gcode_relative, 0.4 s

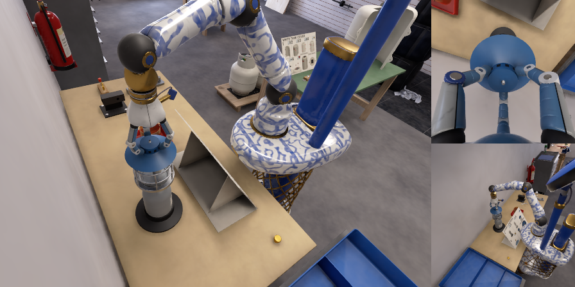R 557 98 371, 0 0 -100, 0 100 0, 48, tips 0 -32 146, 27 16 146, -29 18 146. Base. Camera 616 558 839, -35 -61 -71, -91 40 10

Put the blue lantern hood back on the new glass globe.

G91 G1 X0.3 Y0.7 Z-2.9 A0.0 B0.0 C0.0 S33.5
M100 (index) -0.1 0.2 -1.0
M100 (middle) -0.8 0.4 -0.9
